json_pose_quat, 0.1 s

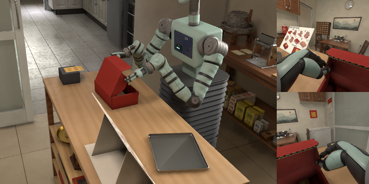R 518 -129 159, 65 47 -60, 65 -75 13, 0, tips 18 36 103, 18 53 108, 1 43 105. L 519 92 162, 65 -47 -60, -66 -74 -13, 0, tips 19 -36 103, 18 -52 108, 4 -45 105. Base. Camera 1242 1450 877, -45 -77 -46, -87 48 5
{"right": {"position": [0.518, -0.129, 0.159], "rotation": [0.103, -0.826, -0.342, -0.437], "gripper": 0.000, "thumb": [0.018, 0.036, 0.103], "index": [0.018, 0.053, 0.108], "middle": [0.001, 0.043, 0.105]}, "left": {"position": [0.519, 0.092, 0.162], "rotation": [0.102, 0.825, -0.344, 0.436], "gripper": 0.000, "thumb": [0.019, -0.036, 0.103], "index": [0.018, -0.052, 0.108], "middle": [0.004, -0.045, 0.105]}, "base": [0.000, 0.000, 0.000]}

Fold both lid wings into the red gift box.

{"right": {"position": [0.519, -0.122, 0.155], "rotation": [0.120, -0.822, -0.356, -0.429], "thumb": [0.018, 0.066, 0.084], "index": [0.015, 0.019, 0.091], "middle": [0.005, 0.032, 0.099]}, "left": {"position": [0.520, 0.084, 0.156], "rotation": [0.119, 0.821, -0.358, 0.428], "thumb": [0.018, -0.066, 0.084], "index": [0.015, -0.019, 0.091], "middle": [0.004, -0.034, 0.098]}}
